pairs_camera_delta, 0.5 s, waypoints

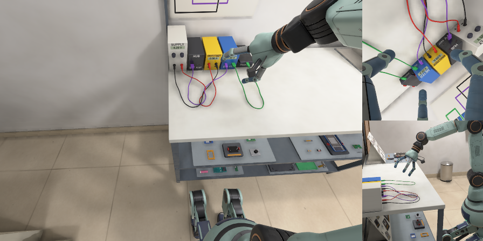R 207 -200 501, -27 -3 96, -36 -93 -13, 110, tips 0 -62 147, 55 31 147, -55 32 147. Base. Camera 451, 0 -55 -84

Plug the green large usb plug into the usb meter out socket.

position x=-15 y=+8 z=-13 rotation rx=+1.9 ry=-4.7 rz=-4.5 grip=+1 thumb thumb_x=+0 thumb_y=-1 thumb_z=+0 index index_x=+0 index_y=+0 index_z=+0 middle middle_x=-1 middle_y=+0 middle_z=+0 | base forward=+0 left=+0 turn_left=+0.0
